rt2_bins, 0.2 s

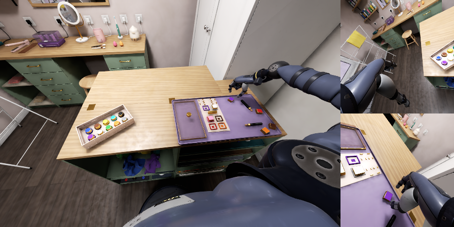R 466 -584 65, 0 0 -100, 97 26 0, 24, tips 15 20 124, 15 74 125, 6 44 74, -10 40 66, -22 39 60. L 381 421 309, 0 0 -100, -97 -26 0, 96, tips 15 12 123, 21 -106 124, 4 -106 125, -13 -107 122, -28 -104 102. Camera 120 -28 532, 58 -23 -78, -37 -93 0

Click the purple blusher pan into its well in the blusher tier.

0 126 130 121 128 128 133 190 128 128 128 128 128 128 128 128 128 128 128 128 128 128 128 128 128 128 128 128 128 0 128 128 128 128 128 128 128 128 128 128 128 128 128 128 128
